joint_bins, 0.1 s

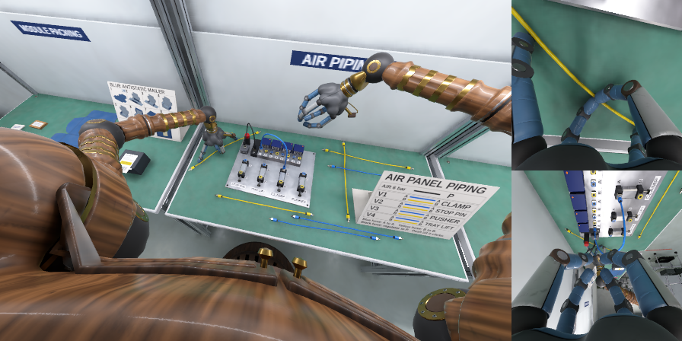R joints 43 91 -97 97 115 -57 -88, 705 -40 341, -3 58 -81, -69 58 44, 27, tips 0 -23 178, 23 0 179, 0 23 179, -23 0 179. L joints 59 70 -111 84 70 -68 87, 675 407 3, 0 0 -100, -58 -82 0, 0, tips 0 9 165, 133 0 167, 0 -8 164, -135 0 167. Torso joints 443. Base. Camera 102 18 871, 49 13 -86, 25 -97 0

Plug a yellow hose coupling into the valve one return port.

128 128 128 128 128 128 128 35 128 128 128 128 128 128 128 128 128 128 128 128 129 130 129 132 129 126 129 0 128 128 128 128 128 128 128 128 128 128 128 128 128 128 128 128
